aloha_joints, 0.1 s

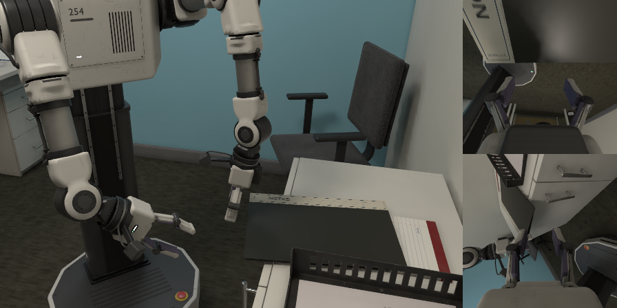R joints 101 -6 79 89 -51 -62, 624 -26 90, 14 79 -60, -10 -59 -80, 47. L joints 108 -7 97 37 -21 24, 504 168 31, -12 -17 -98, 81 -59 0, 88. Torso joints 746. Camera 1264 -287 623, -77 46 -45, 51 86 1
[1.891, -0.117, 1.690, 0.643, -0.370, 0.426, 0.92, 1.767, -0.110, 1.374, 1.551, -0.895, -1.085, 0.49, 0.746]

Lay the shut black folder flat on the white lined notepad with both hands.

[1.835, -0.087, 1.603, 0.557, -0.391, 0.498, 0.92, 1.768, -0.111, 1.374, 1.551, -0.895, -1.084, 0.49, 0.746]
